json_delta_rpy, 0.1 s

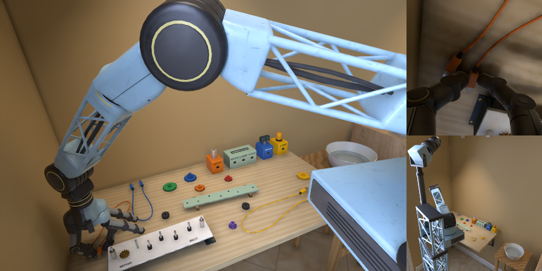R 336 780 24, 1 0 -100, 44 -90 0, 11, tips 0 -20 177, 30 124 157, 0 14 179, -30 124 157. Camera -198 491 610, 90 -9 -43, -14 -99 -7

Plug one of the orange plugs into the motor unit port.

{"arm": {"grip": 0.00, "thumb": {"thumb_x": 0.0, "thumb_y": 5.0, "thumb_z": -1.9}, "index": {"index_x": 0.0, "index_y": -2.0, "index_z": 1.0}, "middle": {"middle_x": 0.0, "middle_y": -7.7, "middle_z": -2.9}, "ring": {"ring_x": 0.0, "ring_y": -2.0, "ring_z": 1.0}}}
